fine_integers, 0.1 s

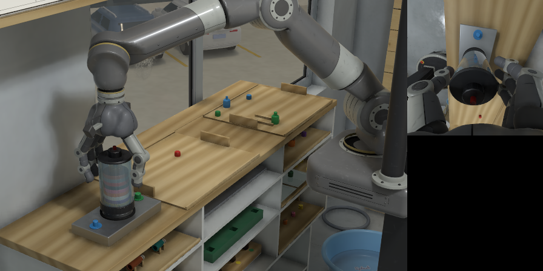R 455 538 130, 0 1 -100, 99 12 0, 91, tips 0 -59 176, 30 49 179, 0 55 178, -30 50 178. Base. Camera -487 1555 812, 52 -76 -39, -82 -57 1
45506,53820,12976,-20753,-23521,-39,9127,0,-5935,17587,3034,4944,17865,0,5523,17816,-3034,5025,17840,0,0,0

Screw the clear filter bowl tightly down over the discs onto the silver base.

45510,53845,12952,-15288,-27386,-17,9206,0,-5835,17587,3034,5693,17833,0,5613,17810,-3034,5725,17840,-1,4,-2
